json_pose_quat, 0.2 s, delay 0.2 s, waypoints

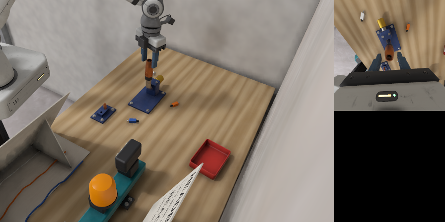R 599 212 198, 0 0 -100, 88 -48 0, 46. Base. Camera 873 -671 852, -15 70 -70, 96 28 8
{"arm": {"position": [0.599, 0.212, 0.198], "rotation": [0.001, -0.860, -0.511, 0.002], "gripper": 0.046}, "base": [0.000, 0.000, 0.000]}

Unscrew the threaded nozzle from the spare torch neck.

{"arm": {"position": [0.600, 0.211, 0.153], "rotation": [0.000, -0.860, -0.511, 0.001]}}
